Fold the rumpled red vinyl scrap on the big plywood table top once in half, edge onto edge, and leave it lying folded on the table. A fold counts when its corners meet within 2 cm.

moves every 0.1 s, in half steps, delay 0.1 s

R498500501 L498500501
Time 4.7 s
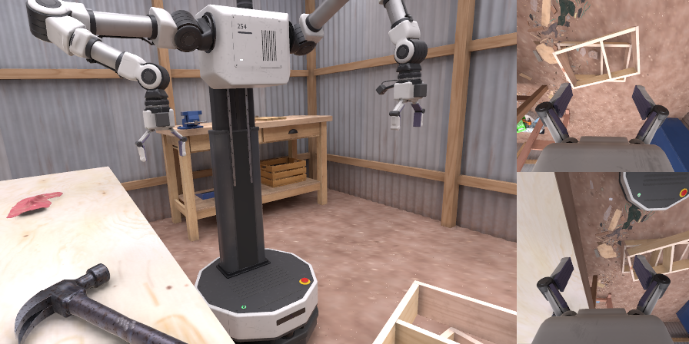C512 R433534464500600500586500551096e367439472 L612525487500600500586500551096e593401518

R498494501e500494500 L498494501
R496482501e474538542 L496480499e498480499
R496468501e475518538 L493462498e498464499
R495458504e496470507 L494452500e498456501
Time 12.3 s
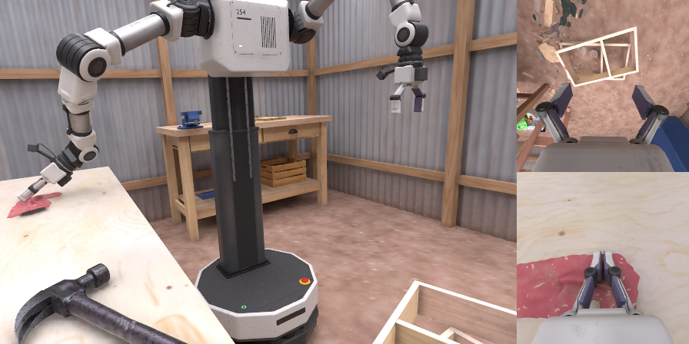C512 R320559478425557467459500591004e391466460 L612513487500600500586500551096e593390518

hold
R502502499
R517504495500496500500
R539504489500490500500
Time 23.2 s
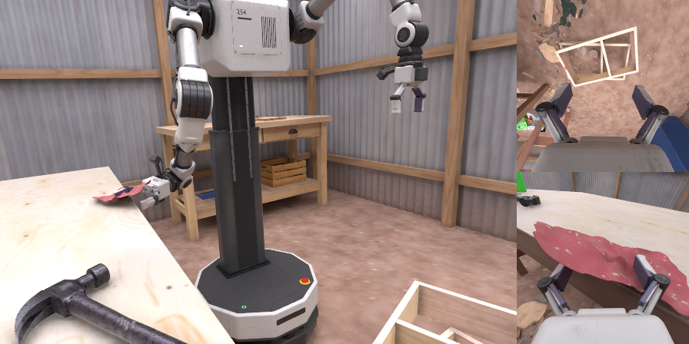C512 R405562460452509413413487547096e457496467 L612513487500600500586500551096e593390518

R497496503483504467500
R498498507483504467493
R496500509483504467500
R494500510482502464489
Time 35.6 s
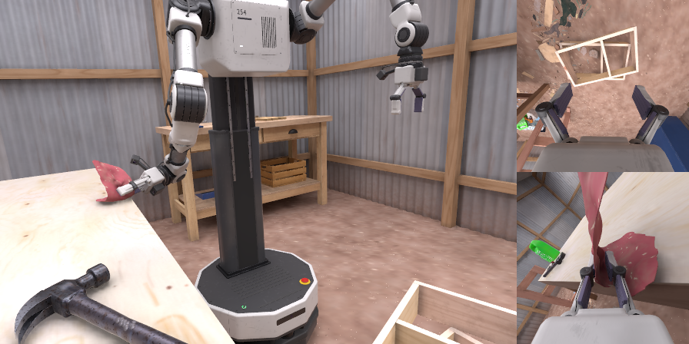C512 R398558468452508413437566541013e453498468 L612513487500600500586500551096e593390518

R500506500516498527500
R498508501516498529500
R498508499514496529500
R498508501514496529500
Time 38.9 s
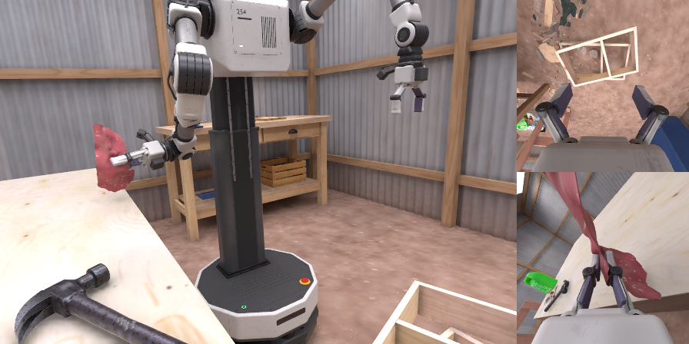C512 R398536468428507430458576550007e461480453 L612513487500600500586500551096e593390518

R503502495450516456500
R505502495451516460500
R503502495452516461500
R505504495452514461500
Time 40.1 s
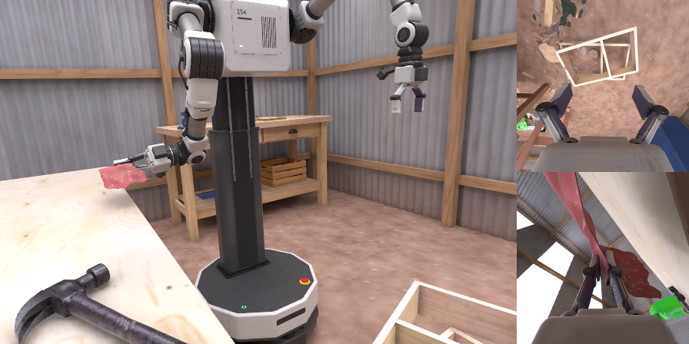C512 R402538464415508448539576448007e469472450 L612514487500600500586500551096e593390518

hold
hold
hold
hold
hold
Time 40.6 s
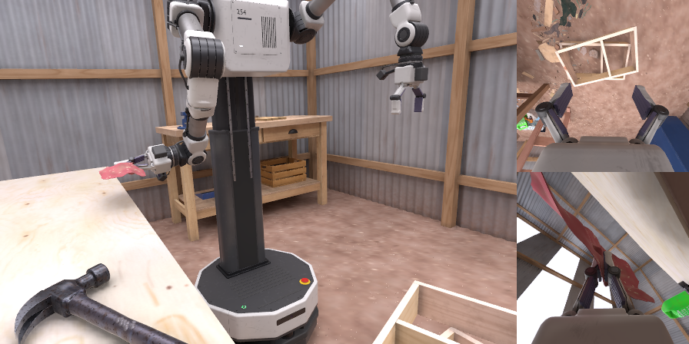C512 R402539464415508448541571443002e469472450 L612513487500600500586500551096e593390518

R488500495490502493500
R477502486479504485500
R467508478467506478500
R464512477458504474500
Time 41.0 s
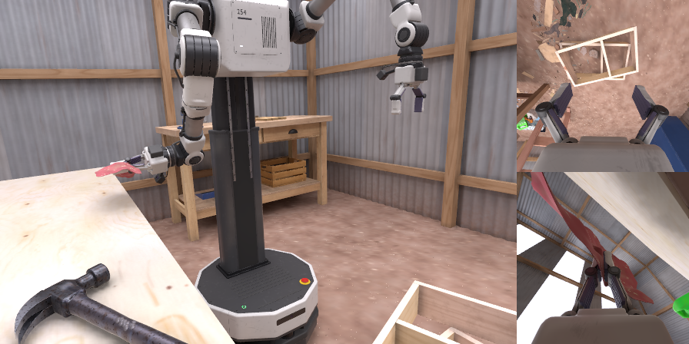C512 R399539462414508449545561434002e466471449 L612514487500600500586500551096e593390518

R470516481455504473500
R479516485455504471500
R489518489455504471500
R494520493455504471500
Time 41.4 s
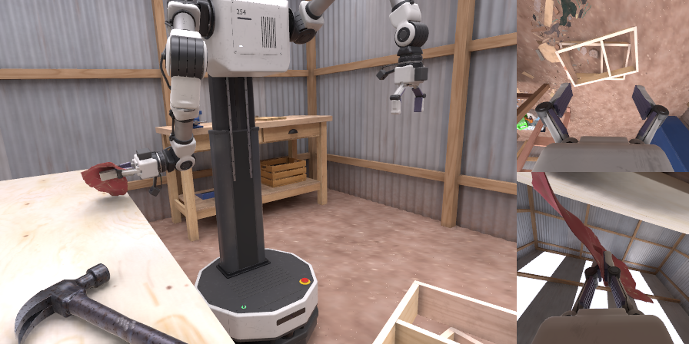C512 R394542458414509449551525418002e459471447 L612513487500600500586500551096e593390518

R495522497455504473500
R495522497455504471500
R497522497453504472500
R497522497453504472500
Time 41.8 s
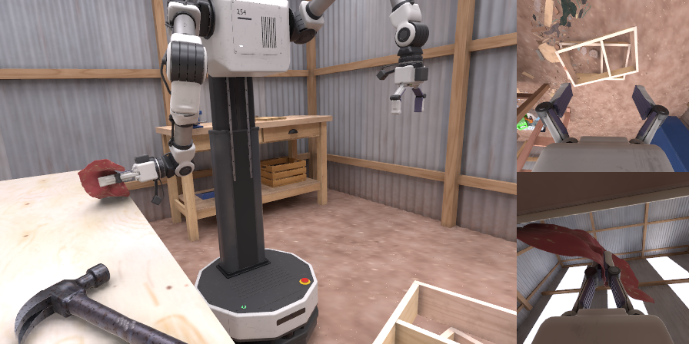C512 R393546457414509449549484414002e458474449 L612513487500600500586500551096e593390518

R499520498455504471500
R499518498457504471500
R499518498455504471500
R499516498455506471500
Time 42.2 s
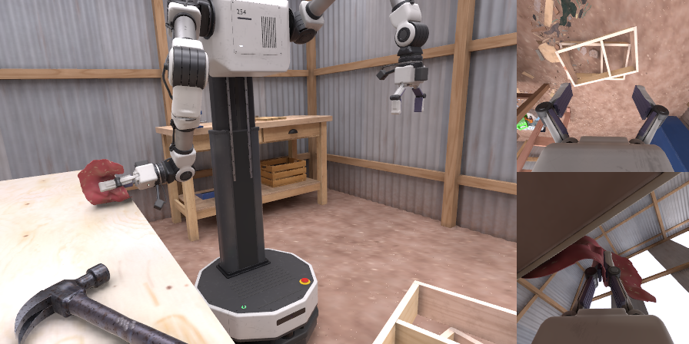C512 R393551456415509449539446425002e459477451 L612513487500600500586500551096e593390518

R499516498455506471500
R498516499455506471500
R498514499457504471500
R498514501457504471500
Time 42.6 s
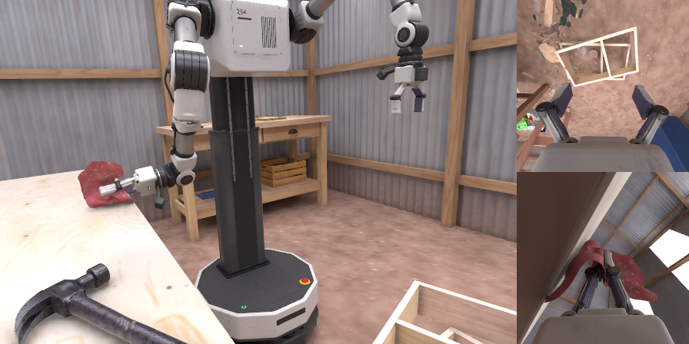C512 R393554455414510449521418448002e459479452 L612514487500600500586500551096e593390518

R498516501455506471500
R498518501457506471500
R498514501466504476500
R498510501477504484500
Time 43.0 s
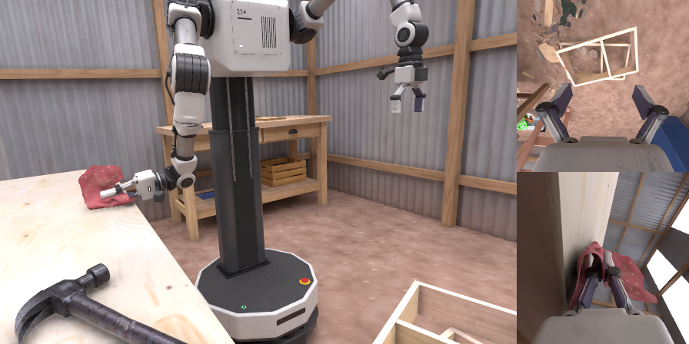C512 R393557455415512449500403477001e459481453 L612513487500600500586500551096e593390518

R498506501487502491500
hold
hold
R498498501513498509500
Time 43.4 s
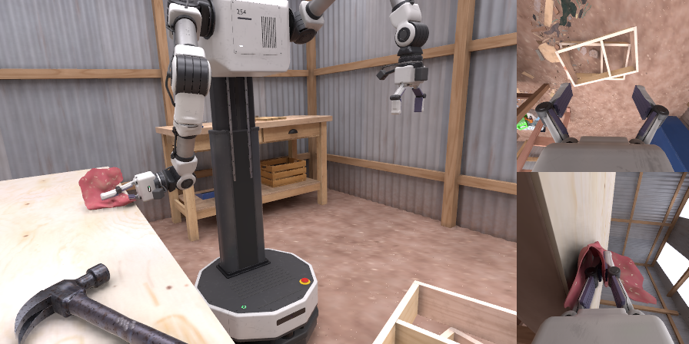C512 R394558455415512449495401485001e459482454 L612514487500600500586500551096e593390518

R498494499528496517500
R499486498540496526500
R500478500548494532500
R502470499553494533500
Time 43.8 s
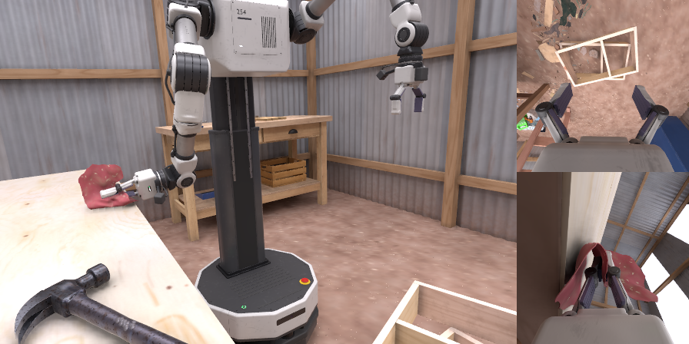C512 R394555455415511449510408463001e459480453 L612514487500600500586500551096e593390518

R501462498555492533500
R507450494560490535500
R514440490562486537500 L496498501
R522434481554484531500 L489494505501492504500
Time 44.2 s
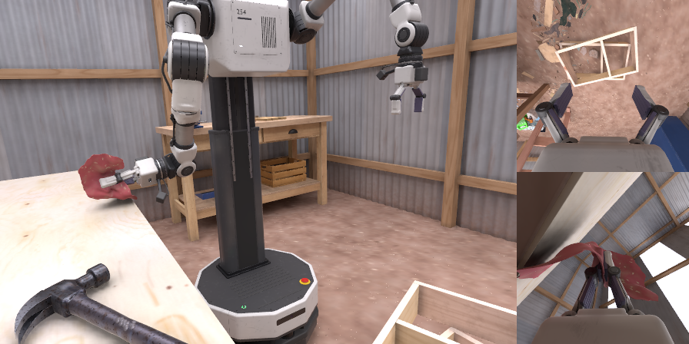C512 R396546454416512448535438429001e459473449 L612513487500600500586500551096e593390518

R532432472538480518500 L480490512502484508500
R549434453524466504500 L472486518505478509500
R569438433514450492500 L467482522506474513500
R582450421510438485500 L463482523506470515500
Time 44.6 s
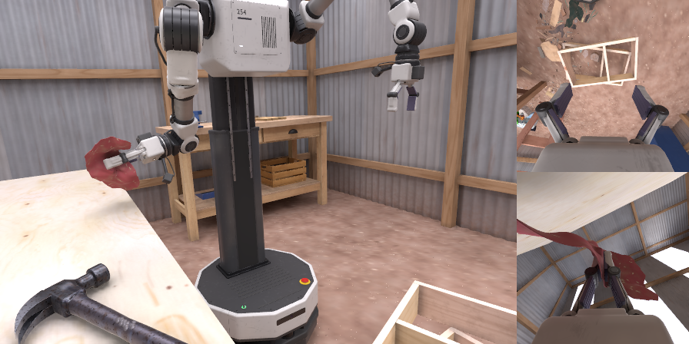C512 R405531446427520435555463426002e459458441 L608511489494600502578503562096e592388519

R595462416512430482500 L463482523506468515500
R599478425508432483500 L463482523506470515500
R603490436504436484500 L463482523507470517500
R611498444503440481500 L464482520507470517500
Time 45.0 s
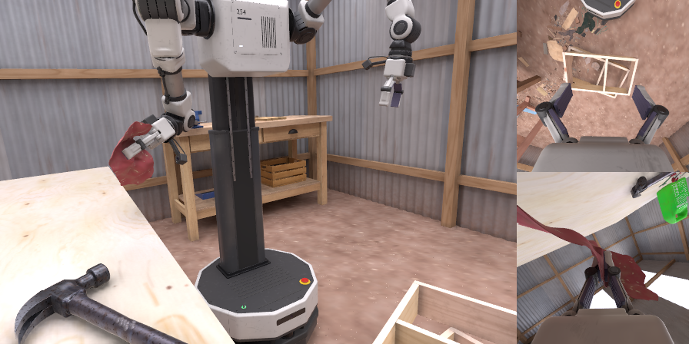C512 R426524430466532412580460455001e450442436 L600508494482598504561508579096e592384521

R621502450506442476500 L465482522506470515500
R629504458507444473500 L465482522504470515500
R632504466509446473500 L463482523504470515500
R631502478511448472500 L463482523507470517500
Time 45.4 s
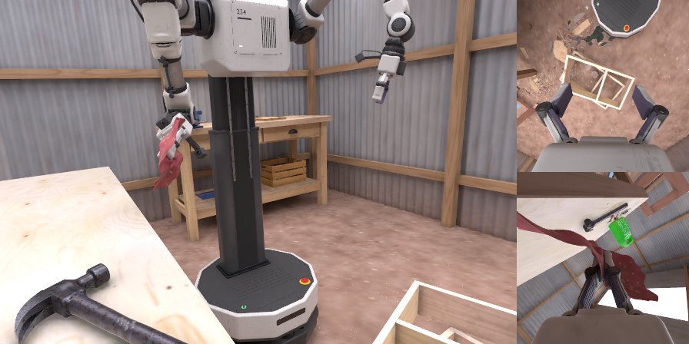C512 R453524419509538408584447486001e449435435 L593504499471596502540511591096e593380524

R625502492513450473500 L464482520507470517500
R615502512515448473500 L464482520506468515500
R606502531516448475500 L463482523506468515500
R597502550514450477500 L463482523506470515500
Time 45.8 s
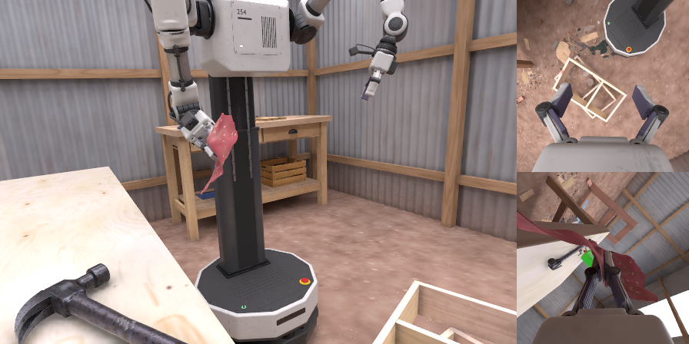C512 R479525419547541422574433509001e454429435 L586500503460592498516509598096e594377527

R596502563514450477500 L463482523506470515500
R598502570514450475500 L462482521506470515500
R600502576515450473500 L464482520504470515500
R597502581517450472500 L462484519505470517500
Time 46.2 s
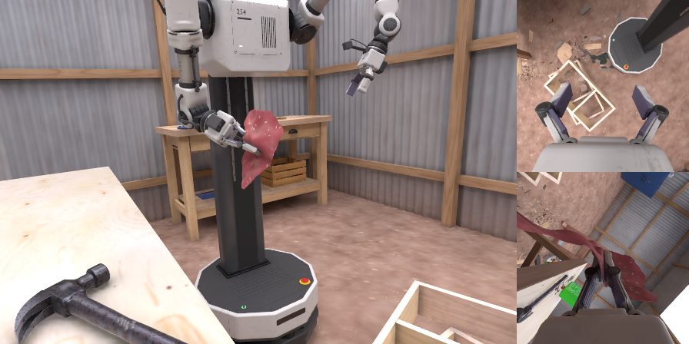C512 R501525433577537448555420525001e461430437 L578496508451587492492505600096e596374531

R594504584520448474500 L457486518505470517500
R589504583520446476500 L449490510500472516500
R581504581523446477500 L437496499496472516500
R566502581524448481500 L431504490494472516500
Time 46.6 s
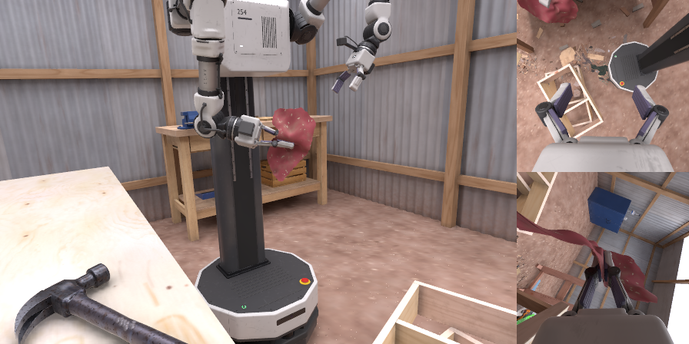C512 R522525451596526486529409530001e474435440 L569494511444581481470501595096e597372533

R555502586527446484500 L425508483492472517500
R540504599528444488500 L424510482490472517500
R528504615528442488500 L424512482490470517500
R512502627528442490500 L431510482490472515500
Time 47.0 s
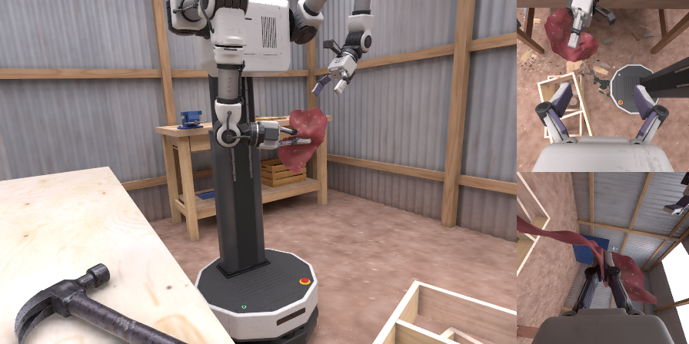C512 R533526471595514528509402519001e484440446 L553496507441573465450501586096e585377521

R503500632527444493500 L437508484491476513500
R497500609522454496500 L449506489493482510500
R494502576516468498500 L463504494494488508500
R495502541510482499500 L478502496495494505500
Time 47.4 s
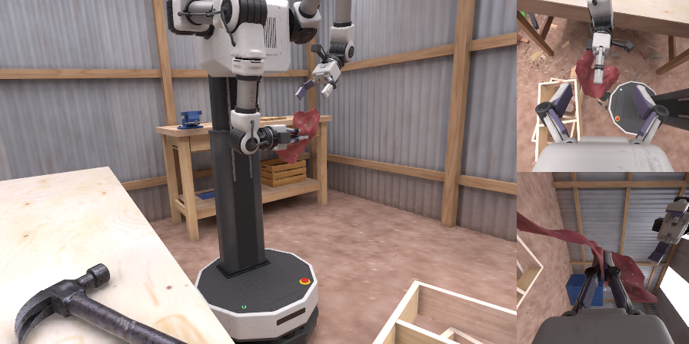C512 R534526495579502561500400503001e494447453 L542497504442566452436500577096e567386510

L489500499
hold
L496500501
hold
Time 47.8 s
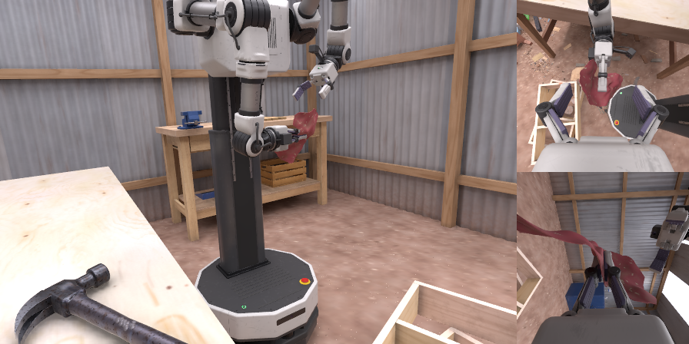C512 R534526498576500565500400500001e496448455 L540498504442564450435500576096e563388508

hold
L494500502
R499498502 L492498500
hold
hold
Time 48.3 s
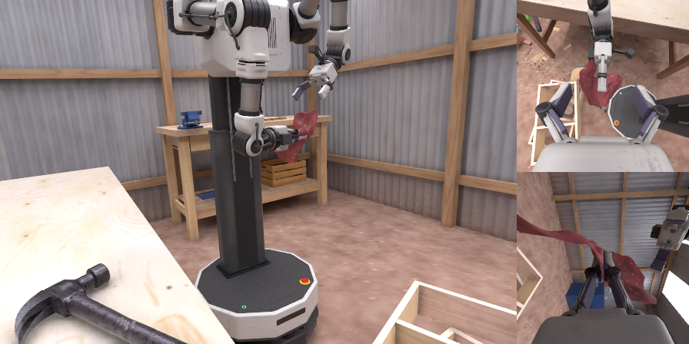C512 R534526498576500565500400500001e496448455 L540498504442564450435500576096e562388508

L496500501
hold
L494502502499500502500
R496500501 L485508506494500508500
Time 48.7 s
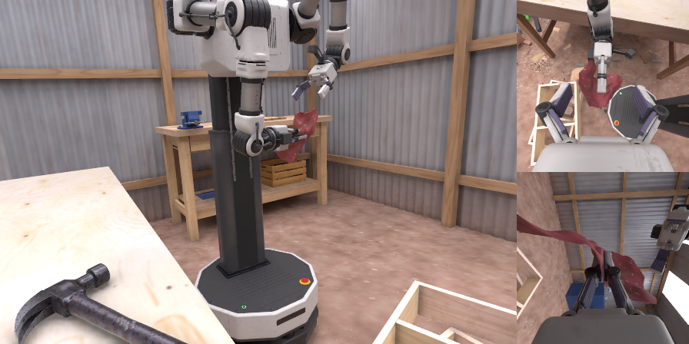C512 R534526498576500565500400500001e497448455 L539498504442564450435500576096e562388507

L476514511488500516500
L466522513481500522500
L461526517476500527500
L459528518475500530500
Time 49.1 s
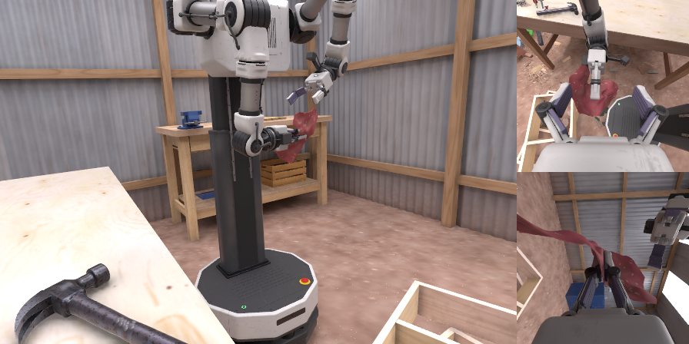C512 R534526498576500565500400500001e496448455 L534501506434550444435500576096e569400504

L459528518475500530500
L463528516475500528500
L470530510476500527500
L480536501477500529500
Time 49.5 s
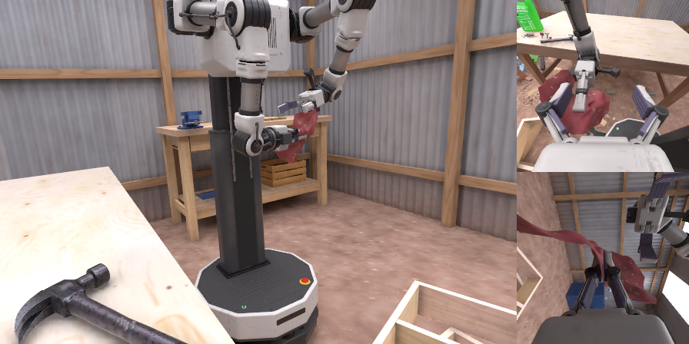C512 R534526498576500565500400500001e496448455 L526508509426524437435500576096e577426503

L494538493478500527500
L509532481483500519500
L519528470489500511500
L526530466
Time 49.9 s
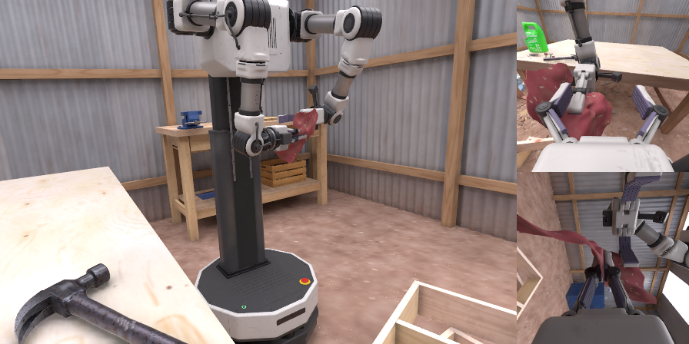C512 R534526498576500565500400500001e496448455 L527515506424501435435500576096e582445506

L526538468500498500500
L521546480
L512552492
L506552500
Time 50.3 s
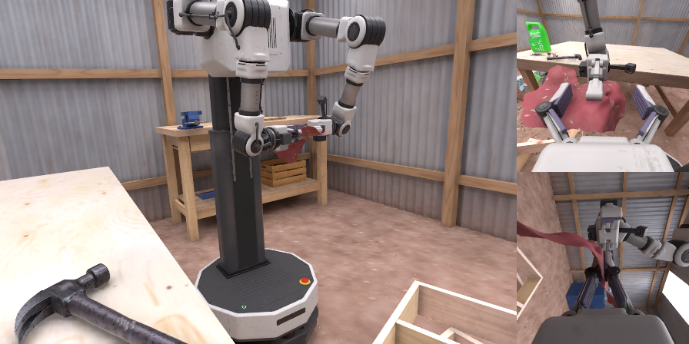C512 R534526498576500565500400500002e496448455 L532524501424499435435500576096e586451509

L502546506
L498534509
L496522507
hold
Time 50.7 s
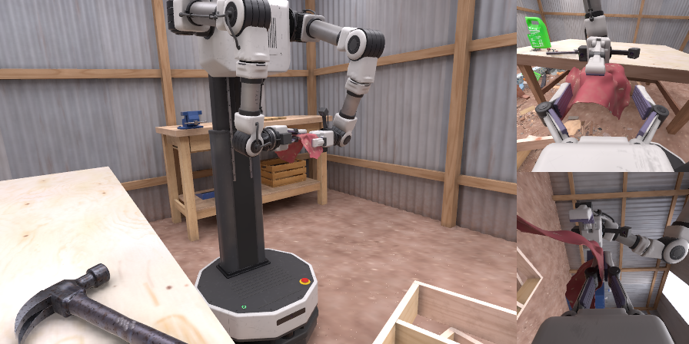C512 R534526498576500565500400500002e496448455 L533533502424499435435500576096e587460513

L498502501
hold
hold
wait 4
L497500497500504500500
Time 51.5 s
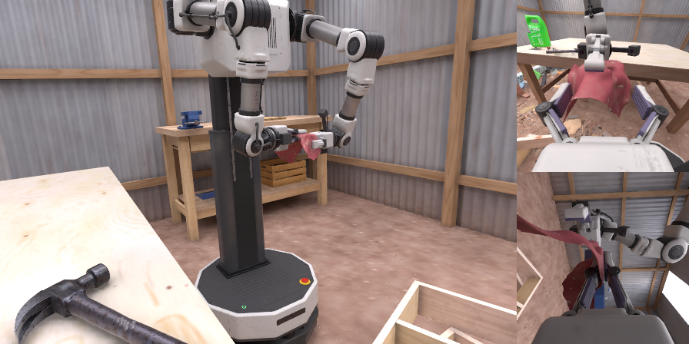C512 R534526498576500565500400500001e496448455 L533534502424500435435500576096e587461513

L494502493500508500500
L492502492500512500500
L489502491499516498500
L489502491499516498500
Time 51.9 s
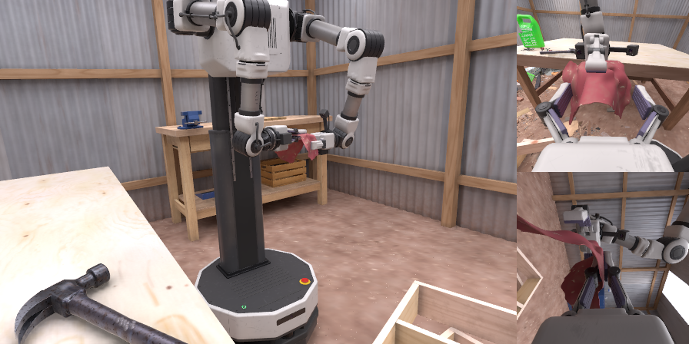C512 R534526498576500565500400500001e496448455 L532534500420500440440500580096e587460513

L489502491500514500460
L492502492500510500460
L492502494500508500460
L495500497499504498460
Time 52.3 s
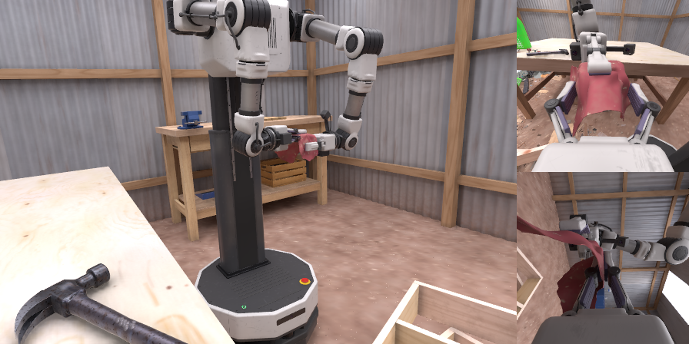C512 R534526498576500565500400500001e496448455 L531535498415500448448500585073e586459512

L498500501499500498490
L498500501500500500494
hold
L496498501500500500490
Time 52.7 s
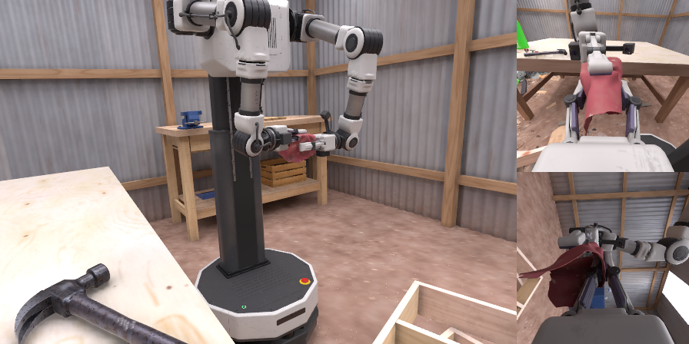C512 R534526498576500565500400500002e496448455 L530535498414500449449500586045e585459512

hold
L498500501
L498500501500500500497
hold
